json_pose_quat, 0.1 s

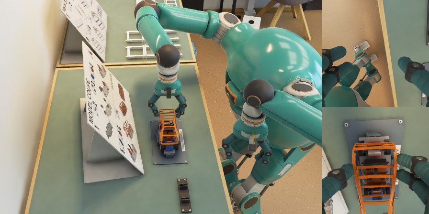R 432 4 97, -1 1 -100, -95 31 1, 55, tips 0 -37 145, 12 35 147, -12 35 146. L 334 327 171, -1 0 -100, 85 -53 -1, 64, tips 0 39 146, 12 -46 147, -12 -38 147. Base. Camera 827 895 1002, -28 -68 -67, -93 38 1
{"right": {"position": [0.432, 0.004, 0.097], "rotation": [0.000, -0.589, 0.808, 0.006], "gripper": 0.055, "thumb": [0.000, -0.037, 0.145], "index": [0.012, 0.035, 0.147], "middle": [-0.012, 0.035, 0.146]}, "left": {"position": [0.334, 0.327, 0.171], "rotation": [0.001, -0.873, -0.487, 0.003], "gripper": 0.064, "thumb": [0.000, 0.039, 0.146], "index": [0.012, -0.046, 0.147], "middle": [-0.012, -0.038, 0.147]}, "base": [0.000, 0.000, 0.000]}

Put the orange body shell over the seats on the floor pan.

{"right": {"position": [0.433, 0.004, 0.093], "rotation": [0.012, -0.596, 0.803, 0.019], "gripper": 0.040, "thumb": [0.000, -0.032, 0.145], "index": [0.012, 0.033, 0.147], "middle": [-0.012, 0.032, 0.147]}}
